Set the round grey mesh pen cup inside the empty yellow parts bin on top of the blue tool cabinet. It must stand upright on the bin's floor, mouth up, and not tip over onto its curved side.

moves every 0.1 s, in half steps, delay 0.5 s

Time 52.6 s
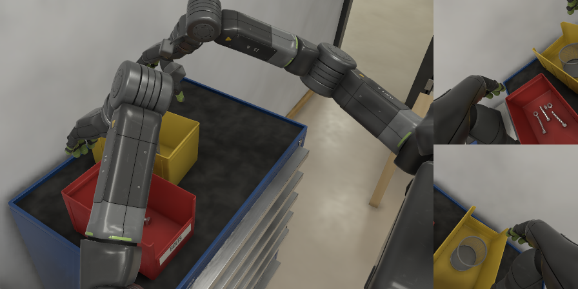C541 R480634451499600500412499547096t515490624i521604625m504605625r487605622l473601604e571618450 L460630390501600501583500444096t515512623i521394624m504394625r487393622l472396602e475626308

R556492521
R552494520500502500500
R548496518
R542496515501502499500
R536496512
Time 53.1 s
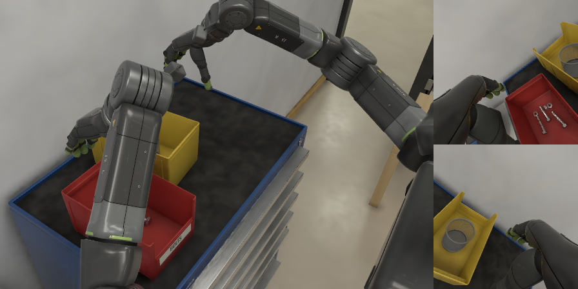C541 R496631458499600499413499549096t515490624i521604625m504605625r487605622l473601604e585619457 L460630390501600501583500444096t515512623i521394624m504394625r487393622l472396602e475626308

R531496509500502500500
R527496508
R520498503
R513498502
hold
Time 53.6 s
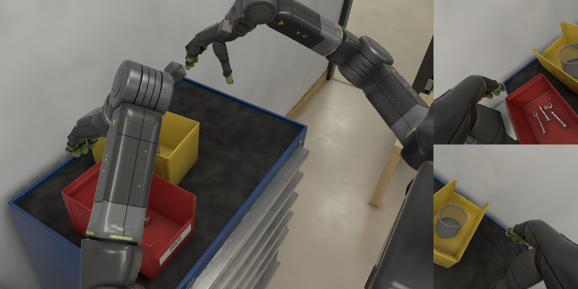C541 R507630463499600500414499551096t515490624i521604625m504605625r487605622l473601604e595620461 L460630390501600501583500444096t515512623i521394624m504394625r487393622l472396602e475626308

hold
hold
hold
hold
hold
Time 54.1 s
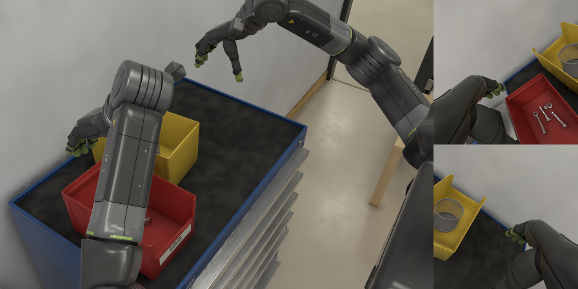C541 R511630465499600500414499551096t515490624i521604625m504605625r487605622l473601604e599620462 L460630390501600501583500444096t515512623i521394624m504394625r487393622l472396602e475626308

hold
hold
hold
hold
hold
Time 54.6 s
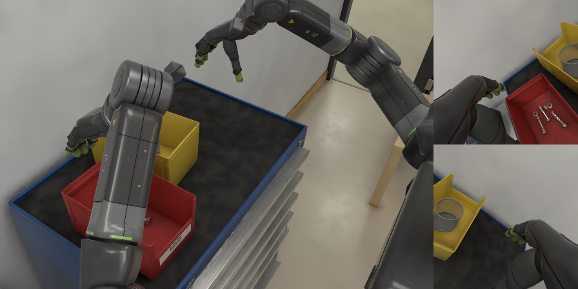C541 R511630465499600500414499551096t515490624i521604625m504605625r487605622l473601604e599620462 L460630390501600501583500444096t515512623i521394624m504394625r487393622l472396602e475626308

hold
hold
hold
hold
hold
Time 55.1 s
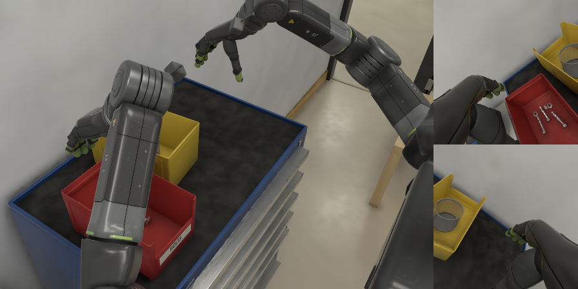C541 R511630465499600500414499551096t515490624i521604625m504605625r487605622l473601604e599620462 L460630390501600501583500444096t515512623i521394624m504394625r487393622l472396602e475626308

done
